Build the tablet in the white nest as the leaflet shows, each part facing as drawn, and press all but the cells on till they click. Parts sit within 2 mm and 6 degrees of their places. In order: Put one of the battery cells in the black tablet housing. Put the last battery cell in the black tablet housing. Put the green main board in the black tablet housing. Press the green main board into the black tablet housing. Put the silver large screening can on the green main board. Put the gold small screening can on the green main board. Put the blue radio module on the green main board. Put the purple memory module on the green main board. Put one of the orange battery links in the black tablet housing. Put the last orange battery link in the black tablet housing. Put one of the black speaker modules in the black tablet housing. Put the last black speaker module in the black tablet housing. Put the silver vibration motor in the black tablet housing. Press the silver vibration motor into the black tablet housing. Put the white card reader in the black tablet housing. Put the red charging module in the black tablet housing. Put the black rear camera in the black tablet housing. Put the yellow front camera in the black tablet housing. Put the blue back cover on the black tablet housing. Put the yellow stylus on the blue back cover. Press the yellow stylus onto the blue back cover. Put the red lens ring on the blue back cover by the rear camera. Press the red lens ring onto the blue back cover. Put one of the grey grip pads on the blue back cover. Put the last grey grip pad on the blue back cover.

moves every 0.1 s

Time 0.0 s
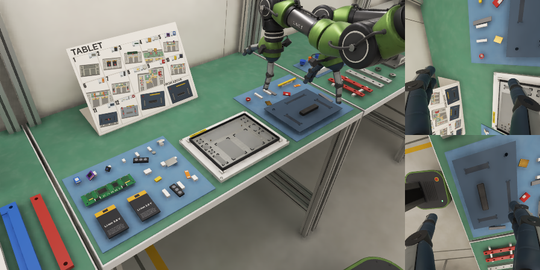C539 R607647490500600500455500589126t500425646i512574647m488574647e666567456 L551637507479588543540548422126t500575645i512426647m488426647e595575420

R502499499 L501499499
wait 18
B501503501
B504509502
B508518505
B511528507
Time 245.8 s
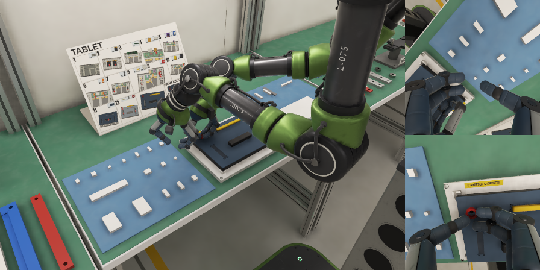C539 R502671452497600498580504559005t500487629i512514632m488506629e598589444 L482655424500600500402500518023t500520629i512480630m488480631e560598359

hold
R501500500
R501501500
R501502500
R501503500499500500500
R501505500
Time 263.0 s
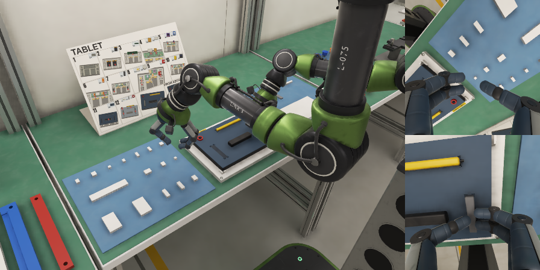C539 R552671464500600500580500559005t500489629i512511630m488511630e640599434 L483655424500600500402500518023t500520629i512480630m488480631e560598359

R500503499500503500500
R501505499
R501506499
R501506499
R501506499
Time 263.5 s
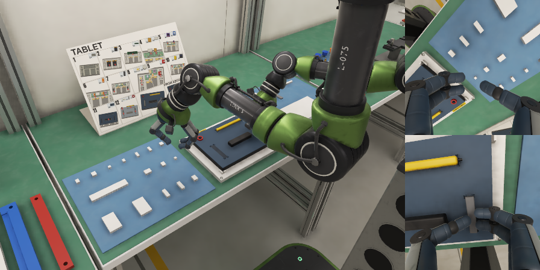C539 R552673464500600500582500557005t500490628i512511630m488512631e640599434 L483655424500600500402500518023t500520629i512480630m488480631e560598359

R501499499
hold
hold
hold
hold
hold
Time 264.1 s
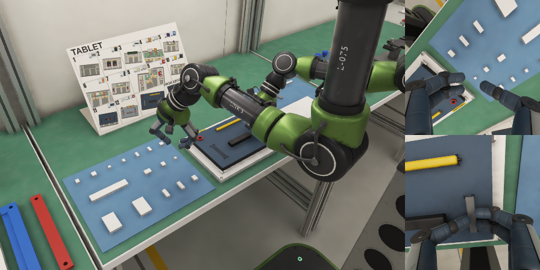C539 R552673464500600500582500557005t500489628i512511630m488511631e640599434 L483655424500600500402500518023t500520629i512480630m488480631e560599359

Ri500498500
R500497499t500501499i500499500m500499499
R500492499t500499500i500501500m500501500
R501487501t500498500i500502500m500502500
R506485510t500497501
R510486522t500495501i500504500m500504500
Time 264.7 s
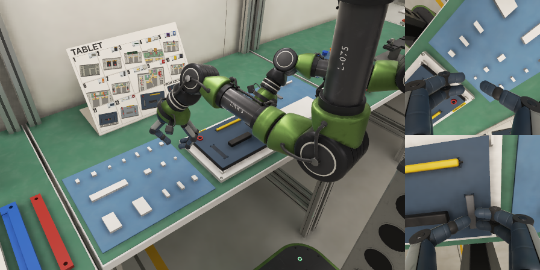C539 R552670465500600500582500557008t500488628i512513631m488513631e641599433 L483655424500600500402500518023t500520629i512480630m488480631e560598359

R516490537500499499500t500492501i500506500m500506500
R520492549i500506500
R523496556m500504500
R525498557500499500500
R525499558
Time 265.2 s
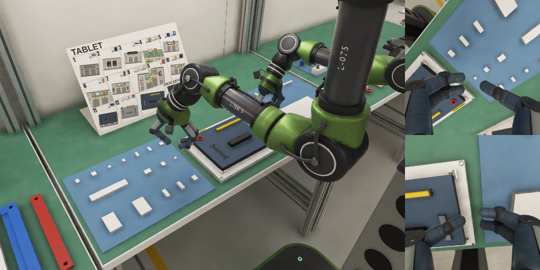C539 R560667485500600500581500558021t500480630i512519631m488519631e637599437 L483655424500600500402500518023t500520629i512480630m488480631e560598359

R525499557501499500500
R525499558501499499500
R525499558501499499500
R524499558
R524499557501499499500
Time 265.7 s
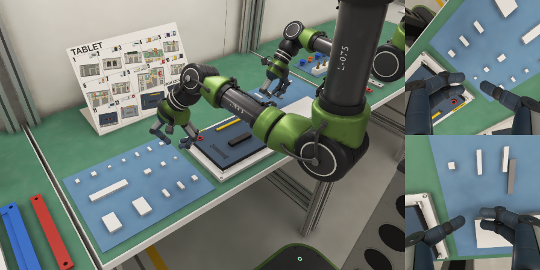C539 R570667510500600500580500559022t500480630i512519631m488519631e631598449 L483655424500600500402500518023t500520629i512480630m488480631e560598359

R523500554
R521501549500498500500
R517505539
R513510529
R508515517
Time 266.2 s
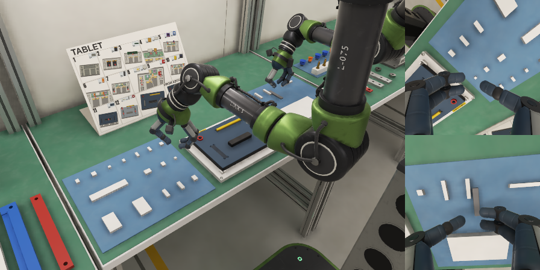C539 R578669530500600499579501561022t500480630i512519631m488519631e627594464 L483655424500600500402500518023t500520629i512480630m488480631e560598359

R504517508501500499500
R501513502
hold
hold
hold
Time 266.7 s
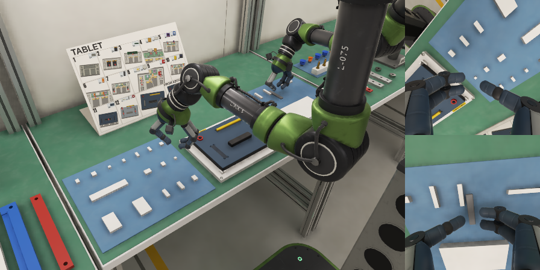C539 R579674532501600500579500561022t500480630i512519631m488519631e626592467 L483655424500600500402500518023t500520629i512480630m488480631e560598359

R500506498t500504500i500496500m500496500
R500512497500499501500t500502499i500498499m500498499
R500516497t500503500i500497500m500497500
R501515498t500502499i500499499m500499499
R501511500t500503498i500498499m500497499
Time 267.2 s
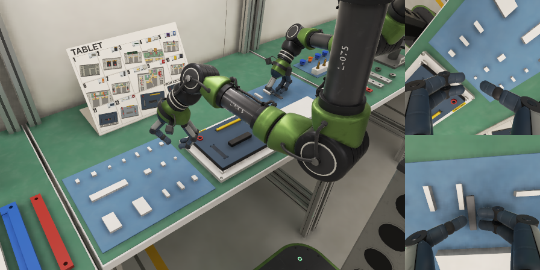C539 R579679531500600500579500562016t500483629i512516630m488516630e625592468 L483655424500600500402500518023t500520629i512480630m488480631e560598359

R500507500t500501500i500499500m500499500
R500504499t500502500i500498500m500498500
Rt500503502i500496501m500496501
Rt500504501
R501499499t500504500i500496500m500495500
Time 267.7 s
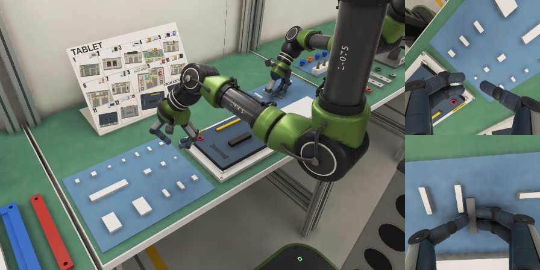C539 R579680532500600500579500562009t500487630i512513631m488513631e625591469 L483655424500600500402500518023t500520629i512480630m488480631e560598359

Rt500499500i500498500m500500499
Rt500502499i500499499m500498499
Rt500504497i500498498m500497498
Rt500504498i500498499m500498499
R501497499m500498499
R501493499m500498499
R497482493i500498499
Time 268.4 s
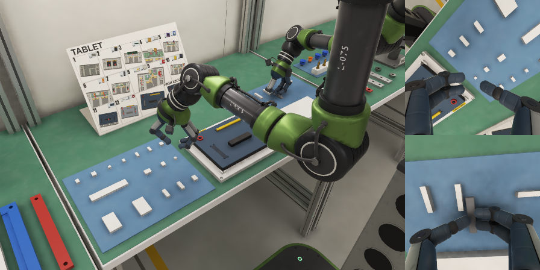C539 R579679531500600500579500562005t500489628i512511630m488511630e625591469 L483655424500600500402500518023t500520629i512480630m488480631e560598359

R490467484t500502499m500498499
R481462470
R472469457
R466481448
R463491444500501500500
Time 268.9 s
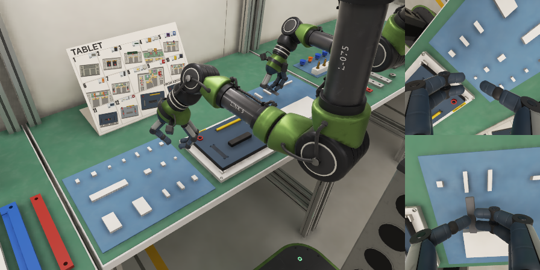C539 R569667517500600501579500562005t500489628i512511630m488511630e627596456 L483655424500600500402500518023t500520629i512480630m488480631e560598359

R463497443
R463499443
R464500444
R464500444
R464500443
